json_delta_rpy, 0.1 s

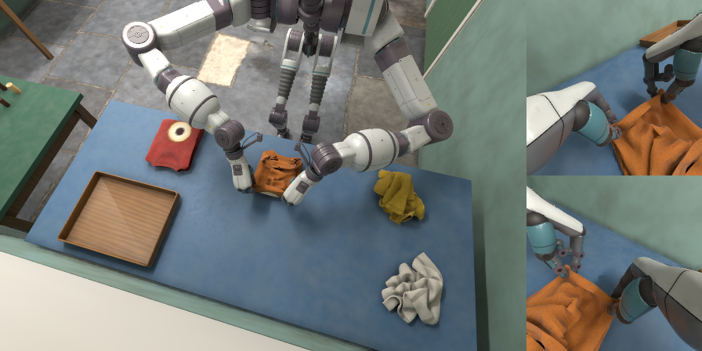R 736 -67 52, -10 24 -97, 98 20 -5, 0, tips 23 45 153, 25 69 155, 9 56 78. L 740 75 54, -11 -24 -97, -97 25 5, 0, tips 22 -47 153, 25 -69 156, 9 -55 80. Base. Camera 1092 94 1053, -38 -12 -92, -26 96 -2

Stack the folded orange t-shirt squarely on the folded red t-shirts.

{"right": {"position": {"x": -1.6, "y": 0.3, "z": 8.7}, "rotation": {"roll": -0.1, "pitch": -0.5, "yaw": 0.2}}, "left": {"position": {"x": -1.4, "y": 0.4, "z": 9.0}, "rotation": {"roll": 0.2, "pitch": -0.6, "yaw": 0.0}}}
